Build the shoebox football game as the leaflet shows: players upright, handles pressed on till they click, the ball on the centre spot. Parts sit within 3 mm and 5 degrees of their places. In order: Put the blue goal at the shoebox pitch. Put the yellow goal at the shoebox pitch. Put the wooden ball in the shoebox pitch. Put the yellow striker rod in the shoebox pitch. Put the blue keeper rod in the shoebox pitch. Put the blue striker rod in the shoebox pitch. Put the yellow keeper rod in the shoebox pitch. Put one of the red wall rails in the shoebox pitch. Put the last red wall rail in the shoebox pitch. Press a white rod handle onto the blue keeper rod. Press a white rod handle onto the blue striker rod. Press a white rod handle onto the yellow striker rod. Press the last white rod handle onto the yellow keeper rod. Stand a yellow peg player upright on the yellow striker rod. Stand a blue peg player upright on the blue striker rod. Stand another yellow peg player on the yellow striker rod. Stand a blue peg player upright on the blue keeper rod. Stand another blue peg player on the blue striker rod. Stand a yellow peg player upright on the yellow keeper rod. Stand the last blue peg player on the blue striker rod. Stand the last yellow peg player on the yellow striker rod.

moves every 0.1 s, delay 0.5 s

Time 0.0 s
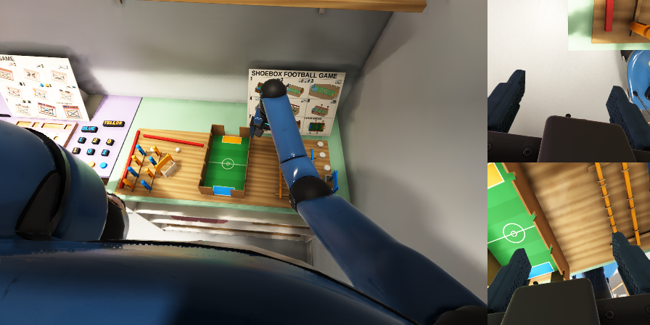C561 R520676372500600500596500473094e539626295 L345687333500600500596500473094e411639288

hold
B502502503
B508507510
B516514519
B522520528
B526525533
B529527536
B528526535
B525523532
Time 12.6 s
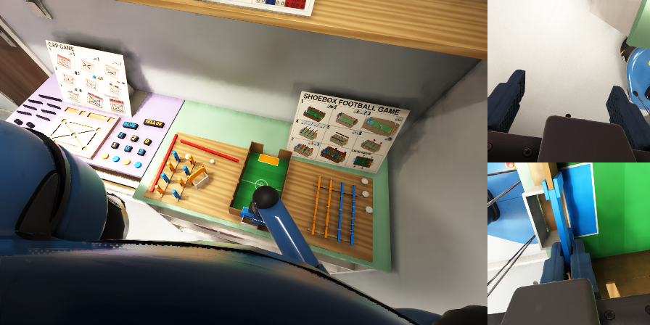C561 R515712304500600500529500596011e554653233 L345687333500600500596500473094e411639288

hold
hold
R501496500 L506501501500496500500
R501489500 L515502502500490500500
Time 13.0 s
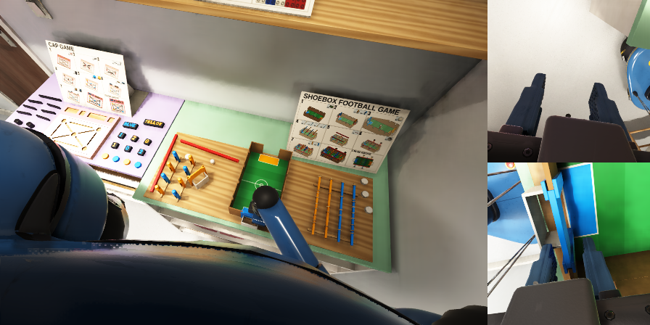C561 R515713304500600500529500596033e554653233 L345687333500600500596500473044e410639288

R507481499500504501500 L529503505500481500500
R518475499501510503500 L544505509500470500500
R533476500502517505500 L553507511500464500500
R547482500503524506500 L556507511500462500500
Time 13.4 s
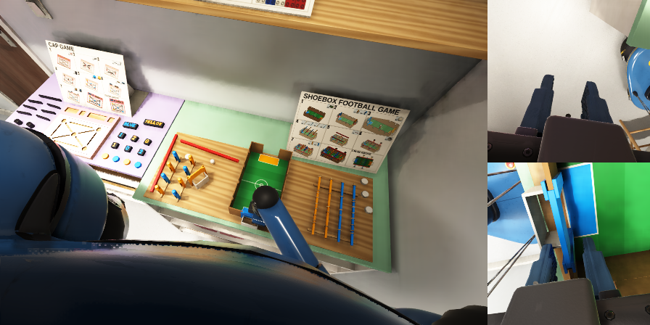C561 R515712304500600500529500596033e554653233 L345687333500600500596500474034e410639288

R555487500504529506500 L557507511500460500500
R558488500506531506500 L557508511501460499500
R558488501507532506500 L556508511501460499500
R559489501507532505500 L556508511500460499500
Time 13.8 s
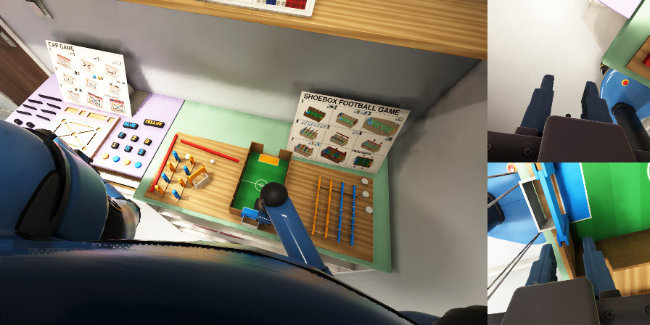C561 R521703303497600502539500592033e555653231 L361689336500600500600500509034e419644286

R560489501507531503500 L557508512500460499500
R560489501508531502500 L557508512500460499500
R561489501508531501500 L557508512500461499500
R563488502509532501500 L557508512501461500500
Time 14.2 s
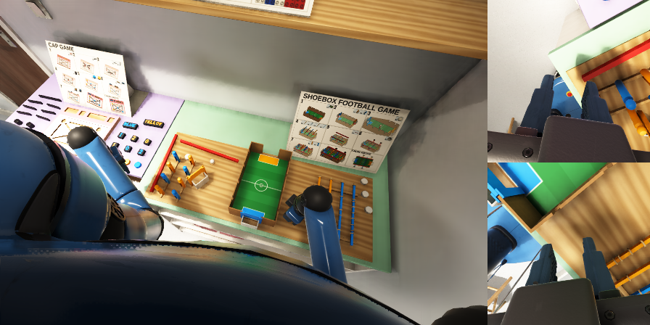C561 R544697304489599512574500567033e556653220 L385692341500600500577500564034e433649281

R563488502509532500500 L557508512501460500500
R563488500509531498500 L557508511500460499500
R563488500508531497500 L556508512500461499500
R563488500508531497500 L555508512501461499500
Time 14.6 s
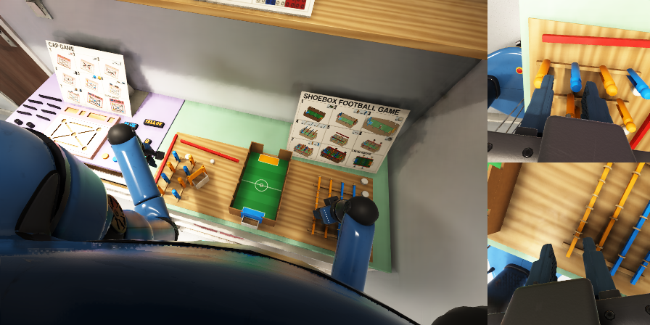C561 R571692304492596528597500525033e550652214 L411696346500600500526500596034e443652276

R555490499507527496500 L547506511501467499500
R540493499505519497500 L534504508500476499500
R523495499502512498500 L520502505500485499500
R509497500 L508501502
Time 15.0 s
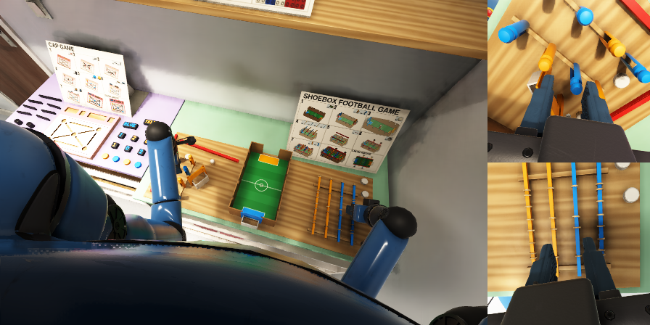C561 R598687305508591540598501478033e546652219 L436699351499600500467500594034e449653273

R502499500
R500500500
hold
L500503500500501500500
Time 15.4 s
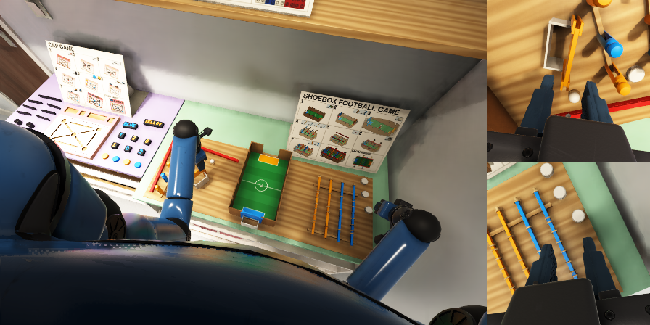C561 R618683304526587542584501446033e548653225 L454702355499600500430500571034e451652275

L500510502500504500500
L500517502500505500500
L500523502500504500500
L500522501
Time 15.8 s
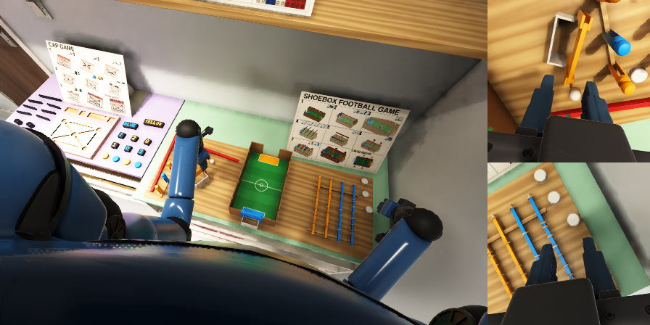C561 R620682305528587541583500444033e550653226 L455702356500600500428500569034e452652276

L500514500501501500500
L500507500
hold
hold
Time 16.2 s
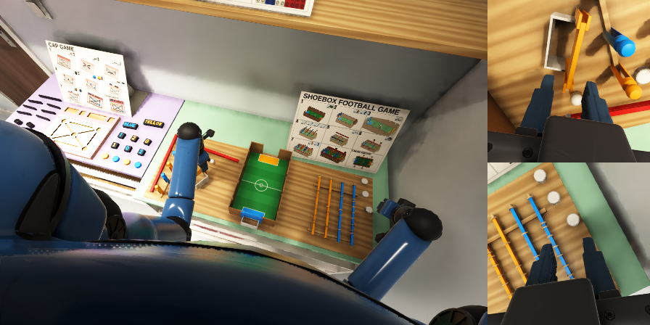C561 R620683305528587541583500444033e549653226 L455707356500600500432500573034e452652276

hold
L500500500500500500466
hold
hold
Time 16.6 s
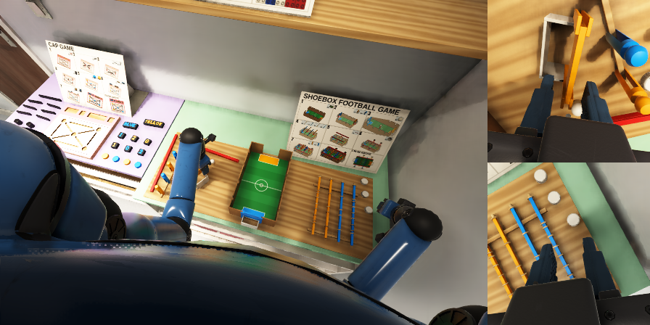C561 R620683305528587541583500444033e550653226 L455713356500600500433500574034e452652276

hold
hold
hold
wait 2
L500496500500501500500
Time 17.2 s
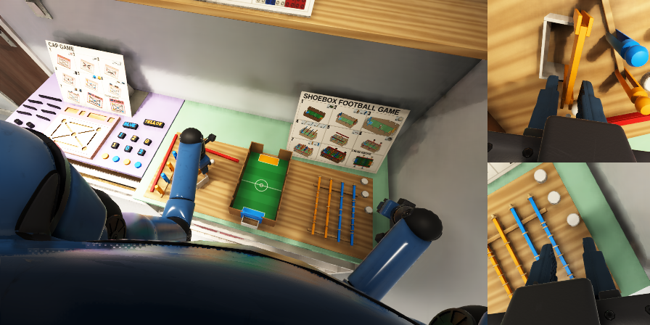C561 R620683305528587541583500444033e550653226 L455713356500600501433500574017e452652276

L501490500500502500500
L505485502500508500500
L511482504499519501500
L516483507499529501500
L520486509500536500500
